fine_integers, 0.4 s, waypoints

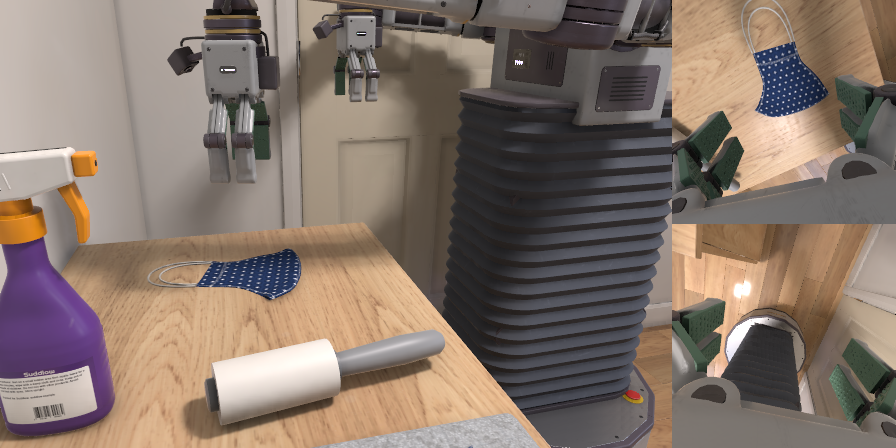R 507 15 991, 0 0 -100, 0 -100 0, 112. L 746 368 950, -1 -1 -100, -25 -97 1, 103. Camera 772 983 1098, -21 -91 -35, -97 23 0
50723,1496,99053,31400,-7,-30,11190,74574,36800,95023,31053,-3911,-131,10263

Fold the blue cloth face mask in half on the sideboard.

50751,1543,99036,31406,-7,-19,11194,74310,36752,84361,31151,-3486,-98,3413
